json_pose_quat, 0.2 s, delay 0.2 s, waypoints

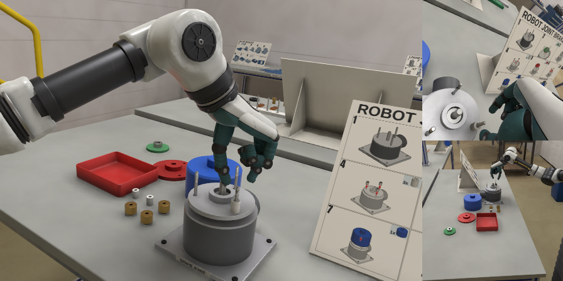R 498 -664 165, 0 0 -100, 86 -51 0, 16, tips 15 25 124, 15 69 126, 6 44 74, -10 40 66, -21 39 59. Base. Camera 79 -900 387, 77 54 -33, 60 -80 8
{"arm": {"position": [0.498, -0.664, 0.165], "rotation": [0.001, -0.868, -0.496, 0.000], "gripper": 0.016, "thumb": [0.015, 0.025, 0.124], "index": [0.015, 0.069, 0.126], "middle": [0.006, 0.044, 0.074], "ring": [-0.010, 0.040, 0.066], "little": [-0.021, 0.039, 0.059]}, "base": [0.000, 0.000, 0.000]}

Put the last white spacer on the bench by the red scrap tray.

{"arm": {"position": [0.498, -0.664, 0.131], "rotation": [-0.002, -0.869, -0.496, 0.000], "gripper": 0.015, "index": [0.015, 0.068, 0.125], "middle": [0.007, 0.043, 0.073], "ring": [-0.010, 0.041, 0.066]}}
